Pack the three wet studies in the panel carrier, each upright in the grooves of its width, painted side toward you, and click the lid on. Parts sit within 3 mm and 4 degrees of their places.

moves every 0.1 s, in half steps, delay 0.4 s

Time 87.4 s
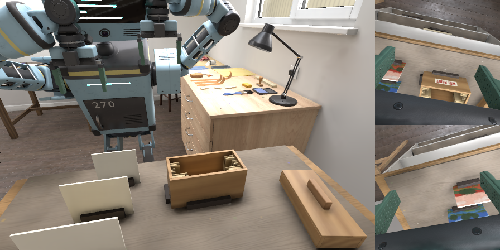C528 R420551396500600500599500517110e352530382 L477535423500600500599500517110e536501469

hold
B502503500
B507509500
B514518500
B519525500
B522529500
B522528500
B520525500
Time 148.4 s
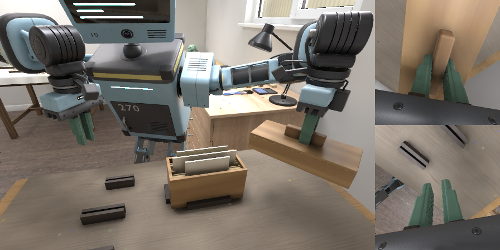C528 R438567351500600500458500409013e377518397 L564562345501600499564500577016e586536412

L442500515500468500500
L442498515499466502500e491490491
L442498515500466503500
L444498516500468500500
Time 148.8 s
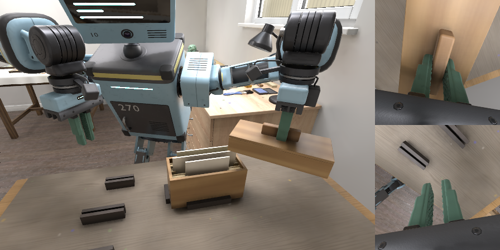C528 R438567351500600500458500409013e377518397 L553561348501600500546500589016e585534412

L444496516500468500500
L444498516500466500500
L442498515500466500500
L442498515500468500500
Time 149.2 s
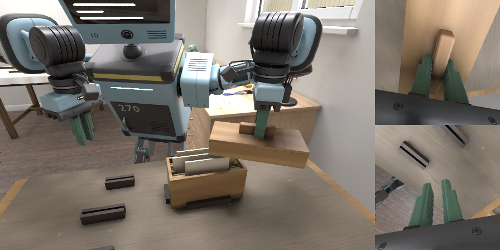C528 R438567351500600500458500409013e377518397 L539561351501600500520500598016e583530410

L444500516499468502500
L444504519499474502500
L445508517502482501500e482482484
L456516510
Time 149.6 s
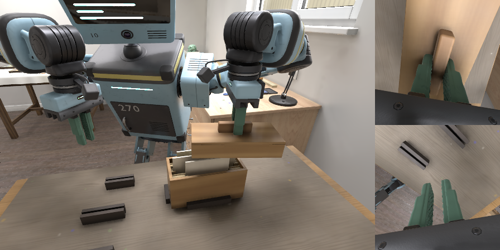C528 R438567351500600500458500409013e377518397 L528561354502600500498500600016e580525408

L469522505
L483518503
L492510501
L497504500
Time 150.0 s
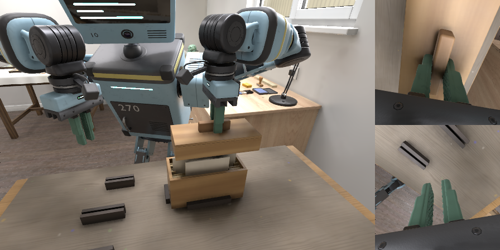C528 R438566351500600500458500409013e377518397 L515563358501600501481500598016e575519405

hold
hold
L500502500
L499504502
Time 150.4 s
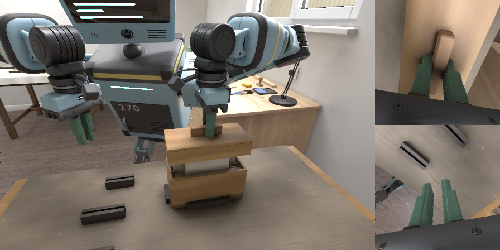C528 R438567351500600500458500409013e377518397 L513566358501600501481500598016e574519404

L499508502
L500510500
L500514500
L500518500499498502500
L500520500
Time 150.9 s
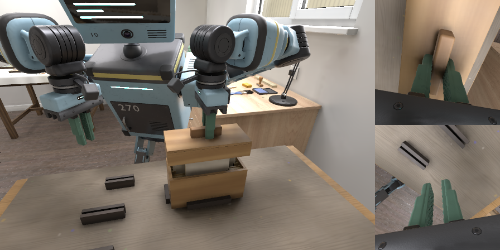C528 R438567351500600500458500409013e377518397 L512567358501600501481500598016e574520403

L502518501
L499516502
L499516502
L500516500
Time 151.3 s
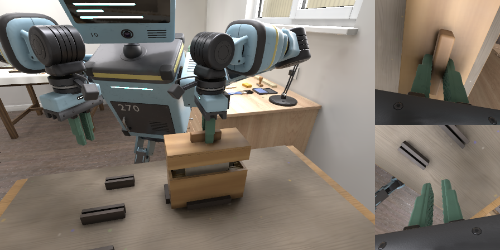C528 R438567351500600500458500409013e377518397 L513571358501600500480500598016e575521403

L500514500
hold
L499502502
hold
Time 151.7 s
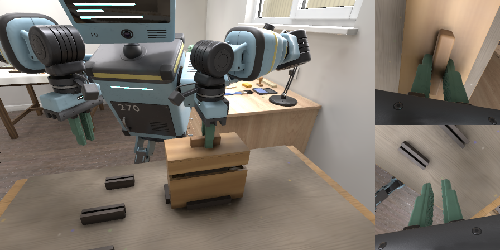C528 R438567351500600500458500409013e377518397 L512575358501600500480500598016e575522403

hold
hold
L501500498
L501500498500502500500
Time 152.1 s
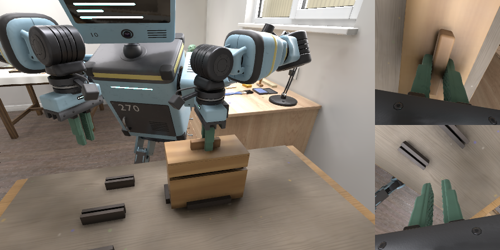C528 R438567351500600500458500409013e377518397 L512576358501600500480500598016e576523403

L501502498
L500504500
L500506500
L502506501
L500506500
L500506500
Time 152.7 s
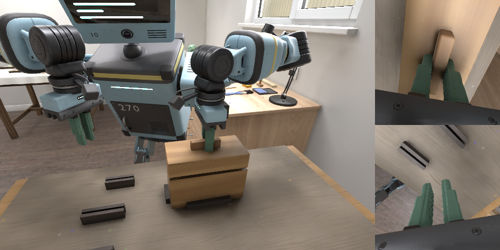C528 R438567351500600500458500409013e377518397 L513577358501600500481500598016e576523403

hold
L497506500
hold
L500502500
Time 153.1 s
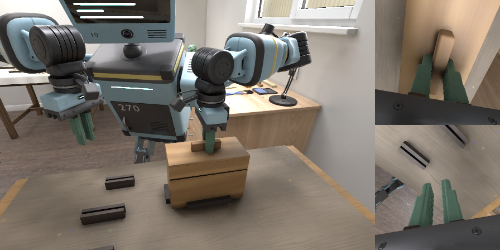C528 R438567351500600500458500409013e377518397 L513578358500600500481500598016e576523403

L500502500
hold
hold
L500504500
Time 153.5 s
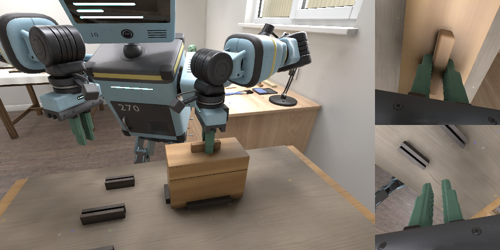C528 R438567351500600500458500409013e377518397 L513578358501600500481500598016e576523403

L498506499
L498510499
L498512499
L498514499
L498516499
L500518497
L500520497
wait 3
L500514497
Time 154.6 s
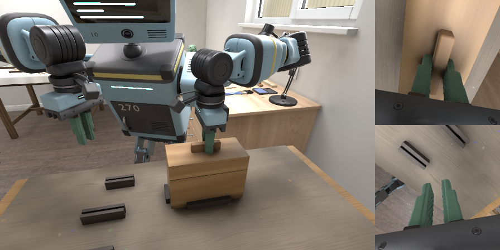C528 R438567351500600500458500409013e377518397 L513579358501600500481500598016e576523403

L500510497
L501506498
L501502498
L501500498
L500496497
L500494497
L498492499
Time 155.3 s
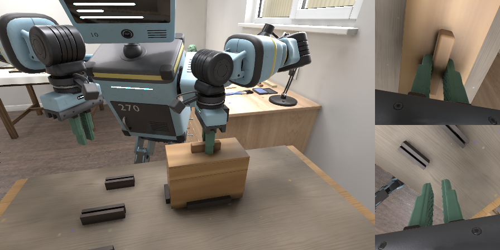C528 R438567351500600500458500409013e377518397 L513579358501600500481500598016e576524403

hold
hold
L499492502
L500494500
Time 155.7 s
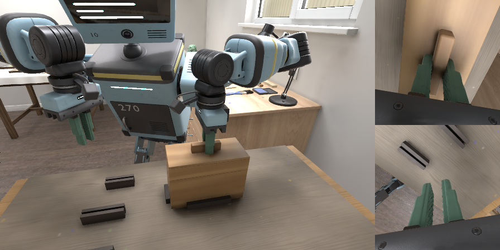C528 R438567350500600500458500409013e377518397 L513579358501600501481499598016e576523403

L500498500
L500500500
L500500500
L500502500500500500524
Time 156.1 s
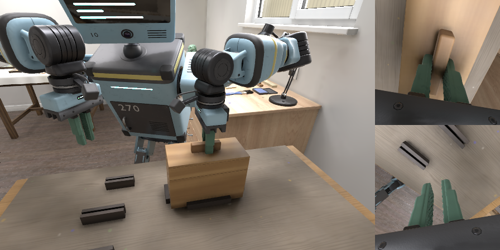C528 R438567350500600500458500409013e377518397 L513578358501600500481500598016e576523403

hold
L500502500500500500500
hold
hold
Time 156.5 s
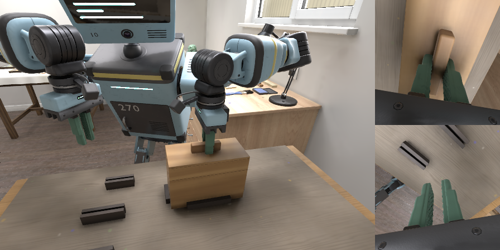C528 R438567351500600500458500409013e377518397 L513579358501600500481500598021e576523403

hold
L500494500
L500484500
L498470499e497496500
L500460500500500500513
L502448501
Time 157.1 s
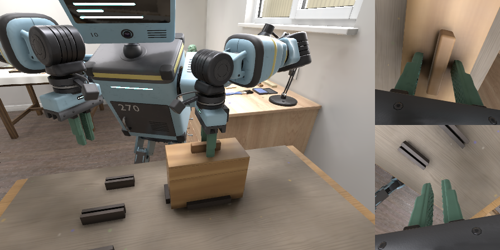C528 R438567351500600500458500409013e377518397 L513579358501600500481500598040e576523403

L502438504500500500520
L505434514
L508436523500500500513
L510442530
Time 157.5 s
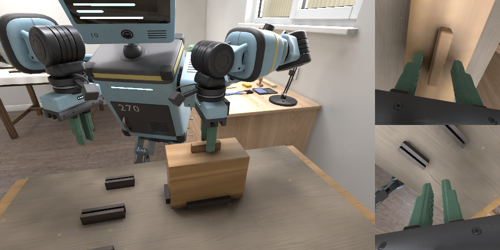C528 R438567351500600500458500409013e377518397 L513572358500600500481500598052e575521404

L511448533500500500508
L510456530
L512466524
L510478517
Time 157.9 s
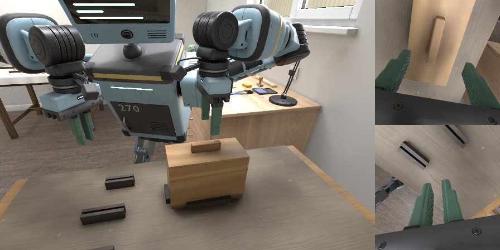C528 R438567351500600500458500409013e377518397 L514559361500600500481500598078e575518406

L505486511
hold
L500498500501500498503
hold
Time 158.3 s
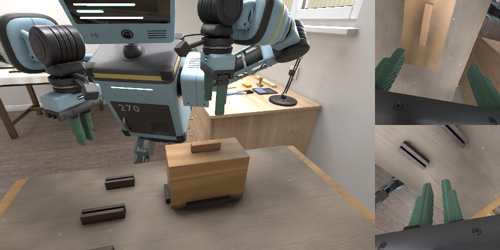C528 R438567351500600500458500409013e377518397 L516550367500600500481500598086e577517411

hold
hold
hold
hold
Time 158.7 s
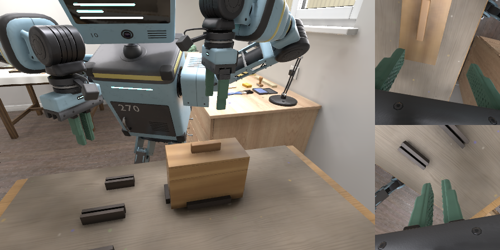C528 R438567351500600500458500409013e377518397 L517548368500600500481500598086e577516412

hold
hold
hold
hold
